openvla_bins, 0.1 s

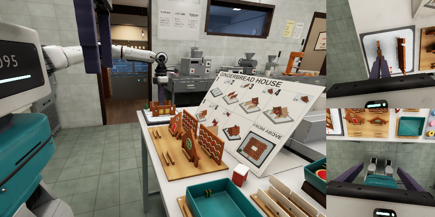R -134 -97 326, -2 94 33, 16 33 -93, 128. L -15 -25 886, -2 94 33, 27 33 -91, 5. Camera 1193, 2 -94 -33

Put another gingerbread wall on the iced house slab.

128 128 128 128 128 128 255 128 129 128 128 128 128 11
